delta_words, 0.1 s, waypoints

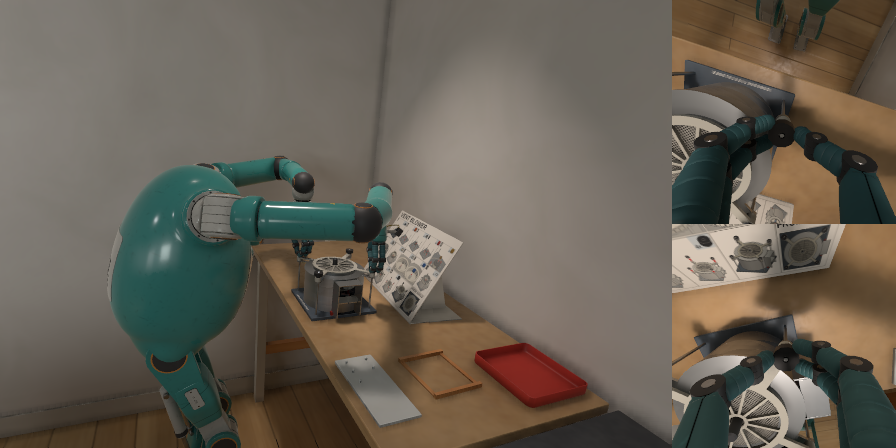R 154 456 1239, 1 100 1, 21 1 -98, 18, tips 0 -18 145, 12 17 147, -12 18 146. L -87 457 1340, 1 100 -1, -60 1 80, 18, tips 0 18 145, 12 -17 146, -12 -17 147. Base. Camera 615, 2 25 97, 100 -8 0

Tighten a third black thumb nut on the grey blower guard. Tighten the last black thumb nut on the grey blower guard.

R right 0 cw 1 open 3t500498500i500502500m500502500 L right 0 cw 1 open 3t500502500i500498500m500498500 B500500500
